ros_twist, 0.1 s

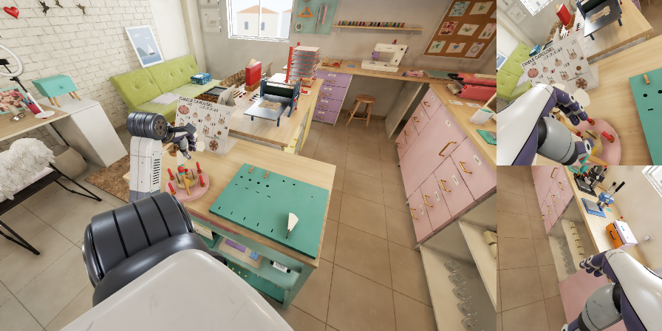R 515 -137 423, 0 0 -100, 96 -29 0, 96, tips 15 -12 123, 21 106 124, 4 106 125, -13 107 122, -28 104 102. L 273 618 306, 13 3 -99, -69 -71 -11, 26, tips 15 -26 125, 23 -67 126, 7 -68 125, -10 -40 66, -21 -39 60. Head 51 42. Camera 104 65 721, 47 58 -67, 77 -63 0

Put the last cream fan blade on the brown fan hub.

right_twist: {linear: {x: 0.000, y: 0.000, z: 0.000}, angular: {x: 0.00, y: 0.00, z: 0.00}}
right_gripper: {position: 0.096}
right_thumb: {thumb_x: 0.000, thumb_y: 0.000, thumb_z: 0.000}
right_index: {index_x: 0.000, index_y: 0.000, index_z: 0.000}
right_middle: {middle_x: 0.000, middle_y: 0.000, middle_z: 0.000}
right_ring: {ring_x: 0.000, ring_y: 0.000, ring_z: 0.000}
right_little: {little_x: 0.000, little_y: 0.000, little_z: 0.000}
left_twist: {linear: {x: 0.097, y: -0.267, z: -0.066}, angular: {x: -0.15, y: -0.01, z: -1.17}}
left_gripper: {position: 0.026}
left_thumb: {thumb_x: 0.000, thumb_y: 0.000, thumb_z: 0.000}
left_index: {index_x: 0.000, index_y: 0.000, index_z: 0.000}
left_middle: {middle_x: 0.000, middle_y: 0.000, middle_z: 0.000}
left_ring: {ring_x: 0.000, ring_y: 0.000, ring_z: 0.000}
left_little: {little_x: 0.000, little_y: 0.000, little_z: 0.000}
head: {pan: 0.00, tilt: 0.00}
